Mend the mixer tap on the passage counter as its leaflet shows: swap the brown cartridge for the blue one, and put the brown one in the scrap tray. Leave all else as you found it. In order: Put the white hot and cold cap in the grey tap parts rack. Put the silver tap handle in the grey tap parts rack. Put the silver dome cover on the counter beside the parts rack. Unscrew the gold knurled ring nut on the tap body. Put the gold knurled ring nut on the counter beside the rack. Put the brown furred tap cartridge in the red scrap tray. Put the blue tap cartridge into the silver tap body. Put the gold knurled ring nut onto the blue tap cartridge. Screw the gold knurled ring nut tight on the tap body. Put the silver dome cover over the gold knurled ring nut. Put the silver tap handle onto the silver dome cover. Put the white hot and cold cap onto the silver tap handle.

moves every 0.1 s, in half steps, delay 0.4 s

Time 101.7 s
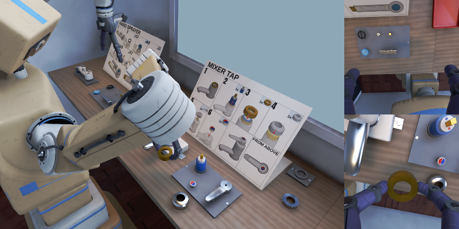C538 R493644379499600500572501431039t500473645i500529646e495560326 L438603482500600500563500422126t500575646i500426647e382541474

R496548500
R498532502e520532513
R498520500
R496516498
R496512498
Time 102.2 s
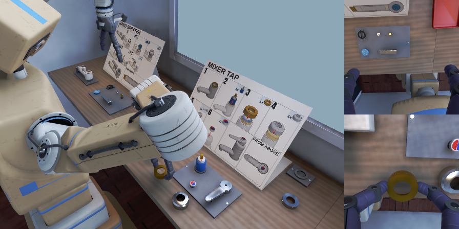C538 R491661376499600500563501422039t500473645i500529646e501569328 L438603482500600500563500422126t500575646i500426647e382541474

R496508500
R498502500
R498498500
hold
hold
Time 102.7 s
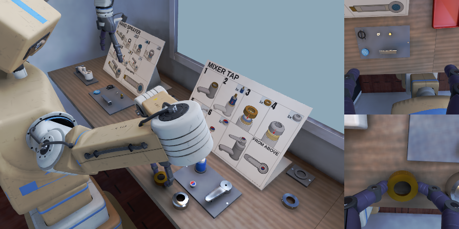C538 R491667376499600500563501422039t500473645i500529646e504573330 L438603482500600500563500422126t500575646i500426647e382541474

R498498500
hold
hold
R496498500
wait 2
Rt500526490i500461483
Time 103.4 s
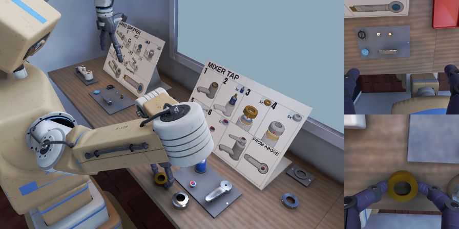C538 R491667376499600500563501422039t500473645i500529646e504573330 L438603482500600500563500422126t500575646i500426647e382541474

Rt500509498i500485497
R498496500t500499500i500501500
Rt500497500i500503500
Rt500496500i500504500
Rt500491500i500508500
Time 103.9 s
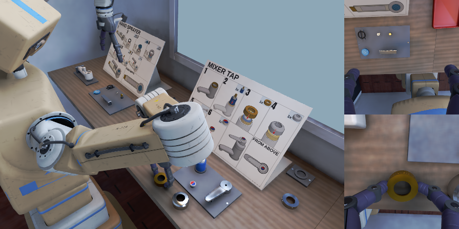C538 R491667376499600500563501422040t500473645i500529646e504573330 L438603482500600500563500422126t500575646i500426647e382541474

Rt500491501
Rt500494501i500505500
hold
hold
hold
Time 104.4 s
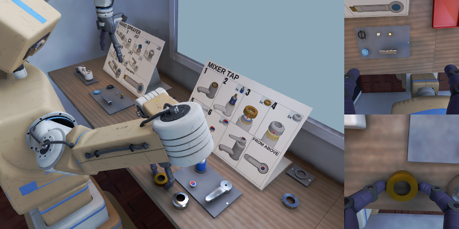C538 R491667376499600500563501422057t500463646i500537647e504573330 L438603482500600500563500422126t500575646i500426647e382541474

R498496500
R498494500
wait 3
R496482500
R496464500
R496446498
R498434500
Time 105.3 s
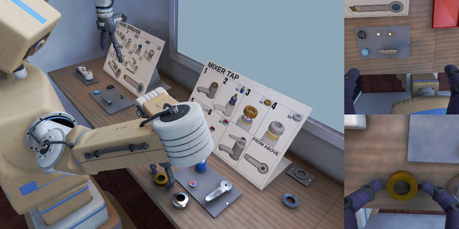C538 R491667376499600500563501422061t500461646i500538647e504573329 L438603482500600500563500422126t500575646i500426647e382541474

R502432508498506500500
R507434516498514500500
R509436526498522500500
R511438532500528500500e481464523
R511438534500530500500
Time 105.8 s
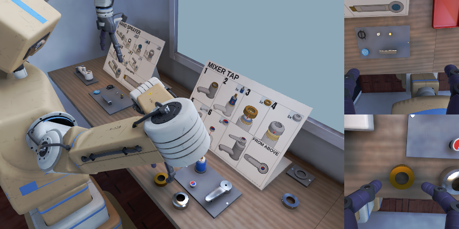C538 R491655376500600501563501422061t500461646i500538647e499567326 L438603482500600500563500422126t500575646i500426647e382541474

R507440534500530500500
R507448538500530500500e481466539
R508456546500532500500e476460547
R508468556500534500500
R506480562500534498500
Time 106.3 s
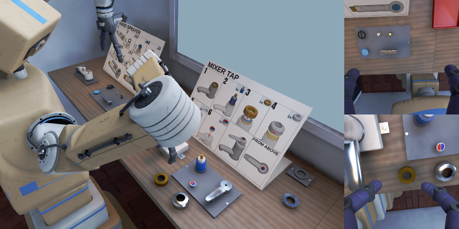C538 R494639384499600500544501410061t500461646i500538647e495558330 L438603482500600500563500422126t500575646i500426647e382541474

R504484566500532498500
R504484568500532500500
R502482568502534500500
R500486562502532498500e480492563
R500498552500528498500e478492555
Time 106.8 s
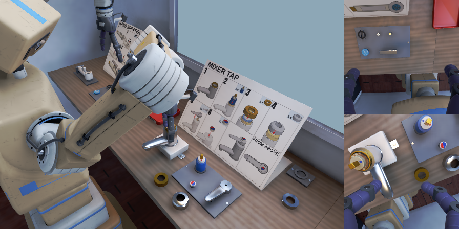C538 R497630398499600500514500401061t500461646i500538647e491551345 L438603482500600500563500422126t500575646i500426647e382541474

R499512540500522500500
R499522522502512500500
R498524506502504498500
R498516498
hold
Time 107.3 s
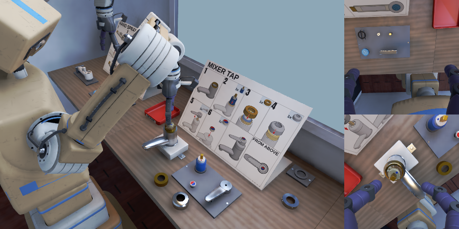C538 R498628414499600499486499401061t500461646i500538647e487550361 L438603482500600500563500422126t500575646i500426647e382541474

hold
hold
R498502500t500511500i500489500
R496508498t500506499i500492499
R496516498t500504500i500496500
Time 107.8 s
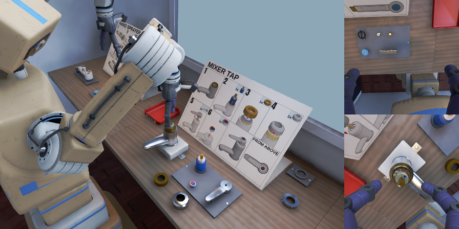C538 R498633416500600500482500402061t500461646i500538647e489552361 L438603482500600500563500422126t500575646i500426647e382541474

R496520498t500504500i500495500
R496520498t500509499i500488498
R498520498t500504500i500496500
R496516498t500508498i500489498
R496508500t500498500i500503501
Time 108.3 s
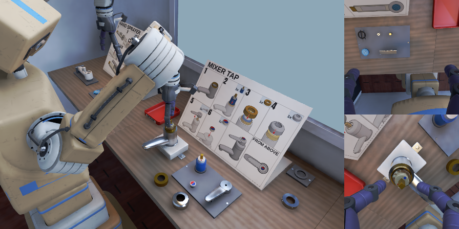C538 R498636416500600500482500402046t500468646i500531646e490554362 L438603482500600500563500422126t500575646i500426647e382541474

R496502500
Rt500496501
hold
hold
hold
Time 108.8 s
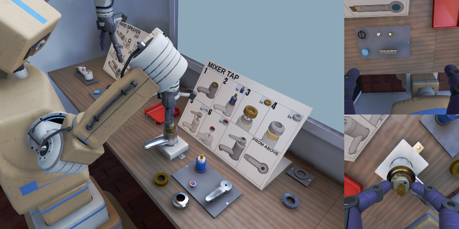C538 R498640416500600500482500402034t500474645i500524646e492556362 L438603482500600500563500422126t500575646i500426647e382541474

hold
R500500500t500505500i500495500
R502500500
Rt500505500
Rt500505500i500495500
Rt500505500i500495500
Rt500505500
Rt500504499i500494498
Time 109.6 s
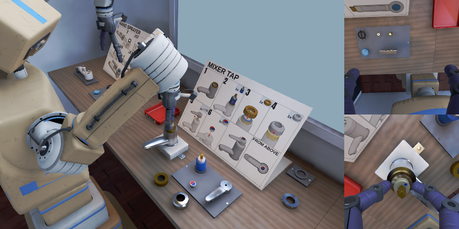C538 R498641416500600500482500402029t500477646i500522646e492556362 L438603482500600500563500422126t500575646i500426647e382541474

Rt500505498i500491497
Rt500508497i500488496
Rt500509497i500488496
Rt500509497i500487496
R498496500t500510497i500485495
R498494500t500510496i500484494
R496490500t500511496i500482493
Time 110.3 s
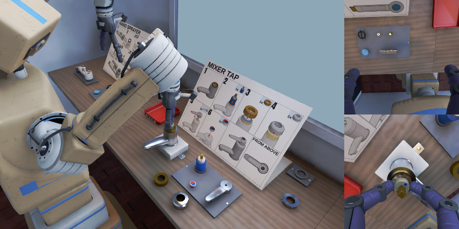C538 R498641416500600500482500402021t500481646i500519646e492556362 L438603482500600500563500422126t500575646i500426647e382541474

R496486500t500511496i500481493
R498480500t500512495i500479492
R498476500
R498472500t500514494i500477490
R498468498
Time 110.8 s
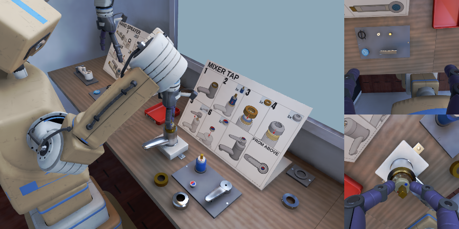C538 R498640416500600500482500402020t500483646i500519646e491555362 L438603482500600500563500422126t500575646i500426647e382541474

R498466498t500515494i500475489
R496464498t500516494i500473488
R496464498
R498468500t500518492i500471486
R498476500
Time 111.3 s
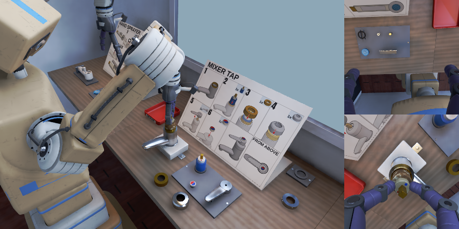C538 R498633416500600500482500402019t500483645i500519647e489552361 L438603482500600500563500422126t500575646i500426647e382541474

R498482500t500519491i500469484
R496488500t500520491i500468483
Ri500466483
Rt500521490i500465481
hold
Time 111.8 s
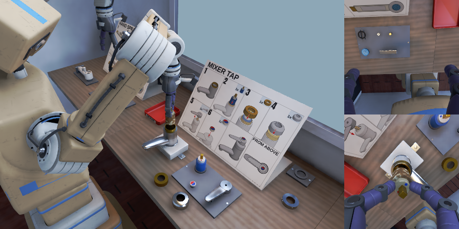C538 R498626416500600500482500402019t500483645i500519647e485549361 L438603482500600500563500422126t500575646i500426647e382541474

hold
hold
R498498498
R498500498
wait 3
R490498512
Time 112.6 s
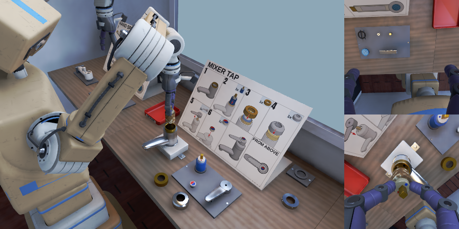C538 R498625416500600500482500402019t500484645i500519647e485549361 L438603482500600500563500422126t500575646i500426647e382541474

R485498529
R480502545
R476506555
R474510557
R474514557
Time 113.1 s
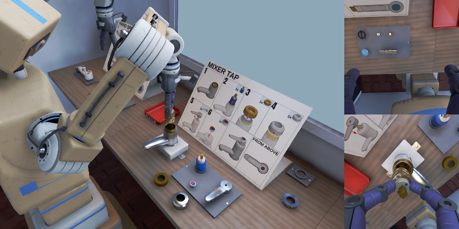C538 R497625419500600500482500402019t500484645i500519647e484549364 L438603482500600500563500422126t500575646i500426647e382541474

R478524557
R482528555
R484532555
R484532553
R482530553
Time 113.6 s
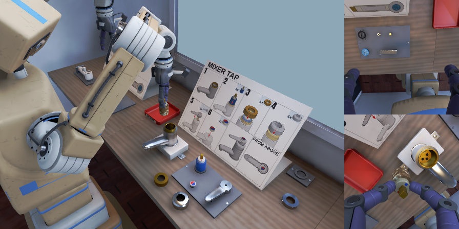C538 R491630434500600500482500402019t500484645i500519647e480553379 L438603482500600500563500422126t500575646i500426647e382541474

R482530551
R484532545
R485540541
R489548528
R491552520t500520491i500464480
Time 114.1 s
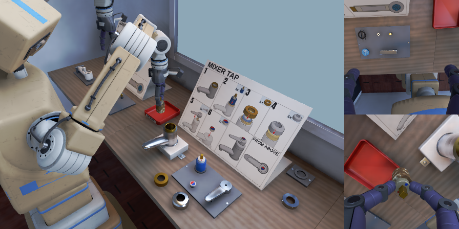C538 R487639449500600500482499402019t500484645i500519647e473561394 L438603482500600500563500422126t500575646i500426647e382541474

R496542510
R498532502
R500520498
R500514498
R500510498
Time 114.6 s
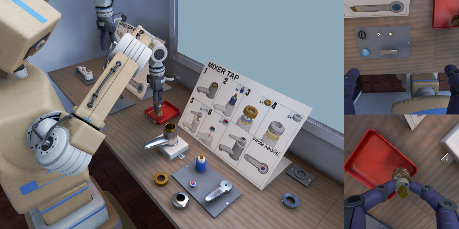C538 R485651457500600500482500402019t500484645i500519647e471571402 L438603482500600500563500422126t500575646i500426647e382541474

R498508496
R498504496
hold
hold
hold
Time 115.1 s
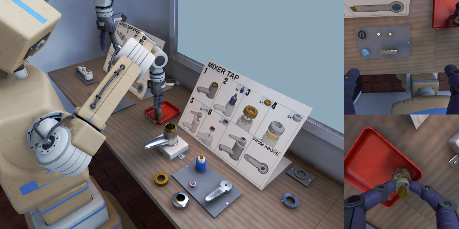C538 R485656457500600500482500402019t500484645i500519647e473573402 L438603482500600500563500422126t500575646i500426647e382541474

hold
R500498496
hold
R500498496
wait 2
R500500496
hold
R498502496
R498504496
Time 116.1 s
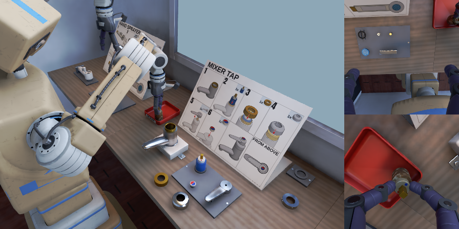C538 R486656457500600500482500402019t500484645i500519647e473573402 L438603482500600500563500422126t500575646i500426647e382541474

hold
R500504496
hold
Rt500519492i500464479
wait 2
Rt500510497i500480492
R500502496t500501500i500500501
R500500496t500498500i500502500
R500498496t500496500i500504500
